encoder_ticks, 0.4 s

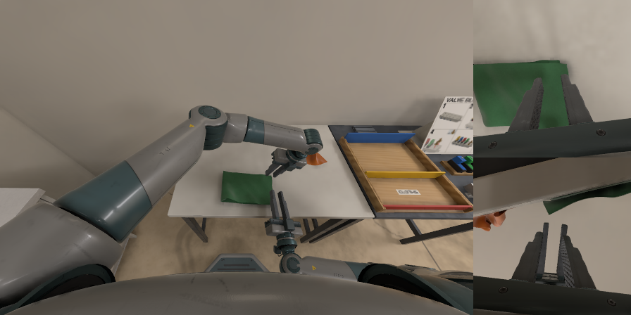R joints 5 42 -81 124 -76 -80 117, 420 -172 57, 100 2 -7, 1 93 36, 30. L joints 78 -18 -106 70 77 -93 89, 523 -165 58, 11 31 -94, -1 -95 -32, 30. Torso joints 797. Base. Head 0 52. Camera 129 -3 687, 61 0 -79, 0 -100 0
2108,2525,1128,3461,1183,1135,3378,30,2939,1849,846,2846,2923,987,3063,30,797,0,0,2048,2047,2639

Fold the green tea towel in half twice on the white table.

2118,2565,1137,3522,1222,1130,3284,30,2970,1968,920,3029,2910,1047,3121,30,797,0,0,2048,2048,2639
